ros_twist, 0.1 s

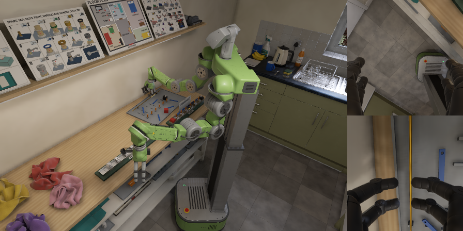R 498 -626 938, 17 -11 -98, -82 54 -21, 17, tips 18 -17 131, 18 17 131, -18 17 131, -18 -16 131. L 479 419 1148, 0 0 -100, 0 -100 0, 126, tips 18 74 147, 18 -74 147, -18 -74 147, -18 74 147. Base. Camera 390 1189 2068, -6 -80 -60, -100 4 5

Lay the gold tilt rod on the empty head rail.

right_twist: {linear: {x: 0.004, y: 0.004, z: 0.001}, angular: {x: 0.00, y: 0.00, z: 0.00}}
right_gripper: {position: 0.018}
right_thumb: {thumb_x: 0.000, thumb_y: 0.000, thumb_z: 0.000}
right_index: {index_x: 0.000, index_y: 0.000, index_z: 0.000}
right_middle: {middle_x: 0.000, middle_y: 0.000, middle_z: 0.000}
right_ring: {ring_x: 0.000, ring_y: 0.000, ring_z: 0.000}
left_twist: {linear: {x: 0.005, y: 0.005, z: -0.004}, angular: {x: 0.00, y: 0.00, z: 0.00}}
left_gripper: {position: 0.126}
left_thumb: {thumb_x: 0.000, thumb_y: 0.000, thumb_z: 0.000}
left_index: {index_x: 0.000, index_y: 0.000, index_z: 0.000}
left_middle: {middle_x: 0.000, middle_y: 0.000, middle_z: 0.000}
left_ring: {ring_x: 0.000, ring_y: 0.000, ring_z: 0.000}
cmd_vel: {linear: {x: 0.000, y: 0.000}, angular: {z: 0.00}}
